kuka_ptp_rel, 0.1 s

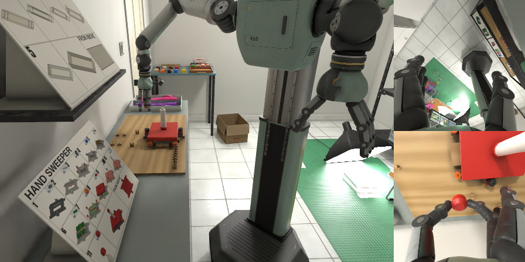R joints 35 106 -76 106 -47 4 47, 261 -608 964, 2 2 -100, 69 72 3, 26, tips 0 -22 144, 23 83 143, 0 21 146, -23 79 145. L joints -31 133 20 119 -56 23 -125, 454 359 1159, 0 0 -100, 0 -100 0, 126, tips 0 76 145, 23 -74 147, 0 -74 147, -23 -74 147. Torso joints 884. Base. Camera 1032 502 1400, -66 -63 -41, -69 72 0

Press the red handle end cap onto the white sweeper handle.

R: PTP_REL {A1 0.63, A2 0.99, A3 1.87, A4 5.02, A5 -2.13, A6 -1.66, A7 3.82}
R: GRIP(10.6)
